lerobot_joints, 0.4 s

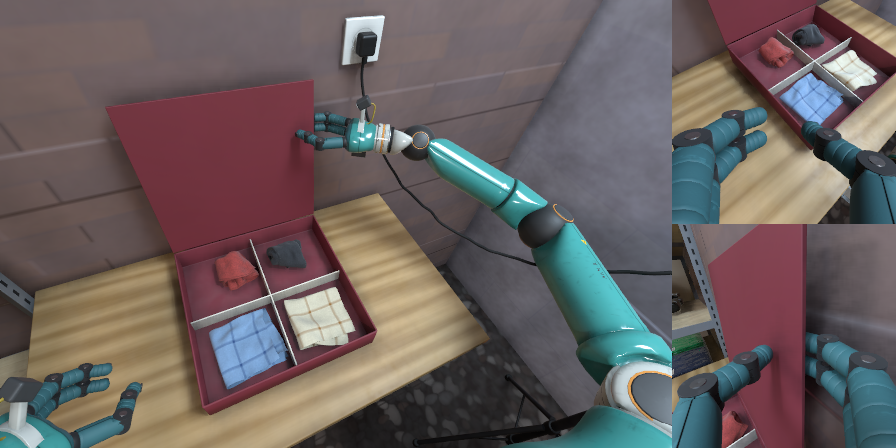R joints 104 60 -50 73 126 -24 50, 780 -90 1052, 64 77 -5, 77 -64 -6, 19, tips 0 -19 146, 12 17 147, -12 17 147. L joints 106 127 -71 117 141 -48 48, 484 345 960, 50 -55 -67, -74 -67 0, 30, tips 0 24 146, 12 -23 147, -12 -23 147. Torso joints 309. Base. Camera 252 191 1447, 53 -39 -75, -51 -85 8
{"right_j1.pos": 103.9, "right_j2.pos": 60.4, "right_j3.pos": -49.6, "right_j4.pos": 72.6, "right_j5.pos": 126.4, "right_j6.pos": -23.9, "right_j7.pos": 50.4, "right_grip.pos": 15, "right_thumb_x.pos": 0.0, "right_thumb_y.pos": -18.5, "right_thumb_z.pos": 145.7, "right_index_x.pos": 11.5, "right_index_y.pos": 17.3, "right_index_z.pos": 146.9, "right_middle_x.pos": -11.5, "right_middle_y.pos": 17.4, "right_middle_z.pos": 146.8, "left_j1.pos": 106.1, "left_j2.pos": 126.7, "left_j3.pos": -70.6, "left_j4.pos": 117.0, "left_j5.pos": 141.1, "left_j6.pos": -48.3, "left_j7.pos": 47.6, "left_grip.pos": 24, "left_thumb_x.pos": 0.0, "left_thumb_y.pos": 24.0, "left_thumb_z.pos": 145.9, "left_index_x.pos": 11.5, "left_index_y.pos": -22.8, "left_index_z.pos": 147.1, "left_middle_x.pos": -11.5, "left_middle_y.pos": -22.8, "left_middle_z.pos": 147.2, "t1.pos": 309.0, "forward.pos": 0.0, "left.pos": 0.0, "turn_left.pos": 0.0}

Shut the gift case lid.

{"right_j1.pos": 99.4, "right_j2.pos": 58.3, "right_j3.pos": -41.3, "right_j4.pos": 71.4, "right_j5.pos": 130.1, "right_j6.pos": -30.1, "right_j7.pos": 39.9, "right_grip.pos": 3, "right_thumb_x.pos": 0.0, "right_thumb_y.pos": -8.9, "right_thumb_z.pos": 142.2, "right_index_x.pos": 11.5, "right_index_y.pos": 9.9, "right_index_z.pos": 144.4, "right_middle_x.pos": -11.5, "right_middle_y.pos": 10.0, "right_middle_z.pos": 144.2, "left_j1.pos": 106.1, "left_j2.pos": 126.7, "left_j3.pos": -70.6, "left_j4.pos": 117.0, "left_j5.pos": 141.1, "left_j6.pos": -48.3, "left_j7.pos": 47.6, "left_grip.pos": 24, "left_thumb_x.pos": 0.0, "left_thumb_y.pos": 23.3, "left_thumb_z.pos": 145.8, "left_index_x.pos": 11.5, "left_index_y.pos": -22.2, "left_index_z.pos": 147.1, "left_middle_x.pos": -11.5, "left_middle_y.pos": -23.0, "left_middle_z.pos": 147.1, "t1.pos": 309.0, "forward.pos": 0.2, "left.pos": 0.1, "turn_left.pos": 0.0}
